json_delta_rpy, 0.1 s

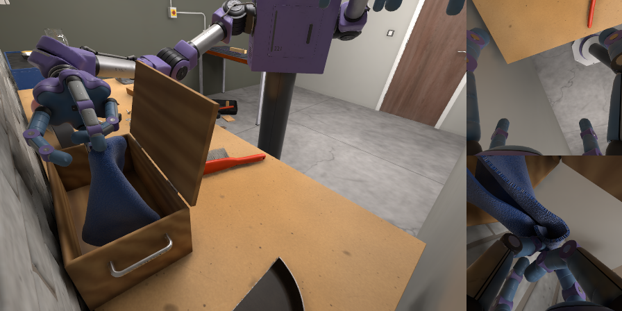R 837 -532 257, 76 54 -37, 28 25 93, 2, tips 0 -8 177, -23 0 138, 2 14 180, -50 0 179. L 685 -7 500, 0 0 -100, -44 -90 0, 195, tips 0 110 179, 110 0 179, 0 -110 179, -110 0 179. Camera 1196 -324 478, -84 7 -54, 5 100 5

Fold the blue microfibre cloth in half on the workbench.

{"right": {"position": {"x": 3.2, "y": -0.3, "z": 21.5}, "rotation": {"roll": -2.0, "pitch": -2.1, "yaw": 1.3}, "grip": 0.00}}
